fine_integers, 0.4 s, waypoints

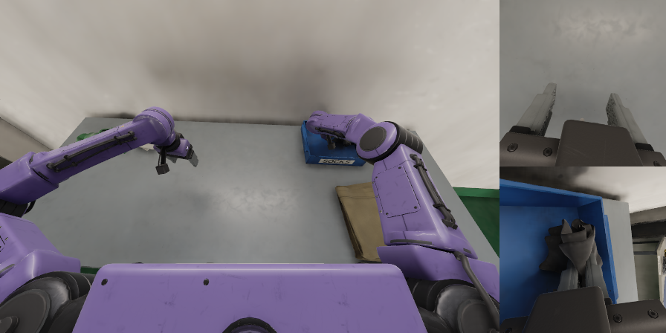R 679 -443 864, 22 -80 -56, -3 -58 82, 12. L 468 238 952, 17 0 -98, -18 -98 -3, 70. Base. Head 0 57. Camera 120 0 1453, 54 0 -84, 0 -100 0
67932,-44320,86409,21722,877,2558,1216,46803,23818,95155,-31019,2932,-2719,7023,0,0,0,3,10003

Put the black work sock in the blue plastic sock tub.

67946,-41730,84224,22002,741,2423,628,46812,23817,95144,-31019,2934,-2718,7023,0,0,0,7,10003
